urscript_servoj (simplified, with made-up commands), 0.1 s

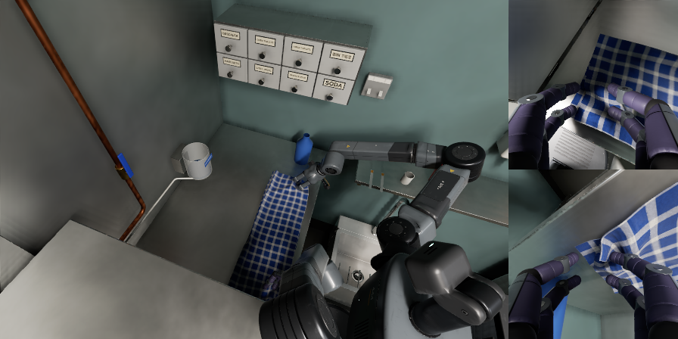R joints 60 126 -83 120 -100 42 123, 408 -611 29, 41 -23 -88, 49 87 0, 50, tips 22 -33 176, 22 37 176, -22 32 176, -22 -32 176. L joints 137 -11 -122 123 -89 66 56, 380 -27 31, 56 24 -79, 38 -92 -1, 45, tips 22 32 176, 22 -32 176, -22 -39 176, -22 37 175. Torso joints 643. Camera 364 235 1078, 22 -60 -77, -93 -36 1
right: servoj([1.0508, 2.1921, -1.4447, 2.0863, -1.7390, 0.7310, 2.1474])
right: rq_move(170)
right: set_thumb([0.022, -0.033, 0.176])
right: set_index([0.022, 0.037, 0.176])
right: set_middle([-0.022, 0.032, 0.176])
right: set_ring([-0.022, -0.032, 0.176])
left: servoj([2.3878, -0.1966, -2.1285, 2.1479, -1.5538, 1.1520, 0.9846])
left: rq_move(179)
left: set_thumb([0.022, 0.032, 0.176])
left: set_index([0.022, -0.032, 0.176])
left: set_middle([-0.022, -0.039, 0.176])
left: set_ring([-0.022, 0.037, 0.175])
set_torso([0.643])

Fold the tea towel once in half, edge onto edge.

right: servoj([1.0498, 2.1942, -1.4503, 2.0814, -1.7359, 0.7241, 2.1391])
right: rq_move(171)
right: set_thumb([0.022, -0.033, 0.177])
right: set_index([0.022, 0.037, 0.177])
left: servoj([2.3889, -0.1936, -2.1310, 2.1531, -1.5559, 1.1509, 0.9857])
left: set_thumb([0.023, 0.032, 0.176])
left: set_index([0.022, -0.033, 0.176])
left: set_middle([-0.022, -0.033, 0.176])
left: set_ring([-0.022, 0.037, 0.176])
